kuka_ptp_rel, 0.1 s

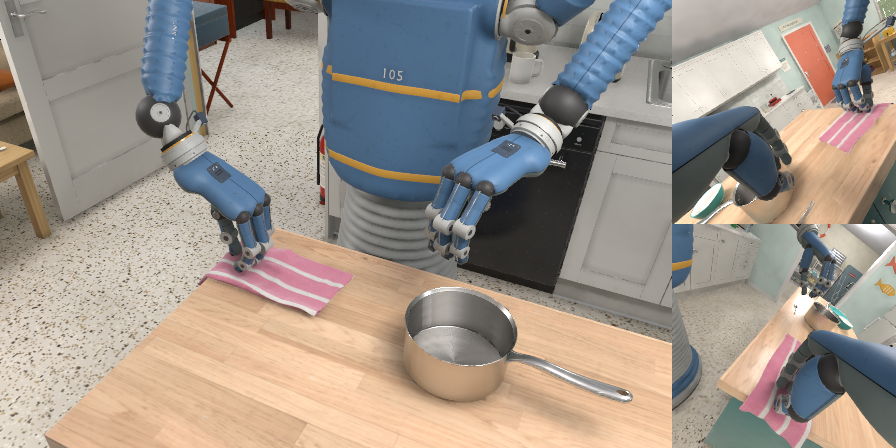R joints 123 6 10 89 -139 41 57, 659 -117 27, 0 0 -100, 0 100 0, 15, tips 26 55 198, 37 96 200, 7 96 200, -22 97 194. L joints 149 37 -3 135 -35 35 -23, 600 291 140, 34 -16 -93, -84 40 -38, 17, tips 26 -53 198, 37 -96 200, 7 -96 200, -22 -97 194. Torso joints 329. Camera 1427 462 737, -74 -36 -57, -43 90 1

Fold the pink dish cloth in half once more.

R: GRIP(17.9)
L: GRIP(16.5)
